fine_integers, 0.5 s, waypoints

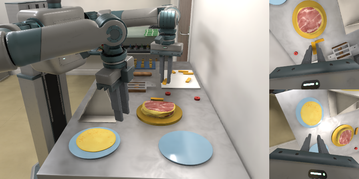R 595 -318 131, 0 14 -99, 0 99 14, 28. L 596 59 105, 0 0 -100, -99 -11 0, 18. Camera 913 -831 478, -43 81 -41, 89 46 -2
59483,-31781,13073,-29,-31316,-2238,2771,59560,5864,10466,23378,-20974,-76,1828

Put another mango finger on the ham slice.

59472,-31802,13080,-26,-31317,-2245,2771,63354,-4596,10460,22435,-22048,27,1440
